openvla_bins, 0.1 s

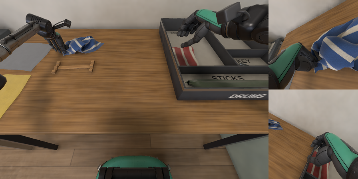R 175 -184 390, -34 22 91, -13 -97 19, 30, tips 15 24 124, 21 69 125, 4 69 125, -13 70 121, -28 72 109. L -426 -241 658, -1 57 82, 47 73 -50, 0, tips 13 -37 126, 20 -51 126, 3 -50 126, -12 -47 122, -28 -49 109. Base. Head 0 43. Camera 415, 0 -58 -82

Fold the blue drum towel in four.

128 128 128 128 128 128 79 128 128 128 128 128 128 128 128 128 128 128 128 128 128 128 128 127 127 129 128 128 0 128 127 127 128 128 128 128 128 128 128 128 128 128 128 128 128 128 128 128 128
